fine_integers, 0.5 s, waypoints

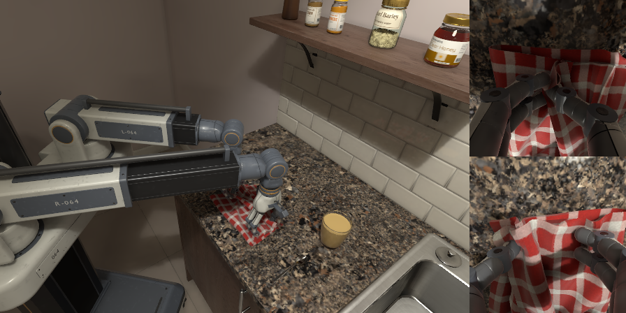R 642 112 19, -1 -1 -100, -69 -72 2, 57, tips 0 -38 146, 12 36 146, -12 36 146. L 516 214 35, -1 -1 -100, 74 67 -1, 0, tips 0 6 147, 12 -6 148, -12 -6 147. Camera 646 -485 744, -14 78 -61, 98 19 2
64249,11234,1893,28970,-11673,-106,5733,0,-3826,14557,1152,3630,14628,-1151,3603,14626,51592,21367,3485,-12792,-28666,160,0,0,649,14673,1152,-560,14816,-1152,-584,14687

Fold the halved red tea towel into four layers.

64218,11178,1697,28924,-11669,-147,5460,0,-3615,14506,1151,3544,14628,-1152,3674,14632,51601,21382,3473,-12844,-28725,16,2059,0,2003,14538,1151,-1903,14676,-1152,-1766,14674
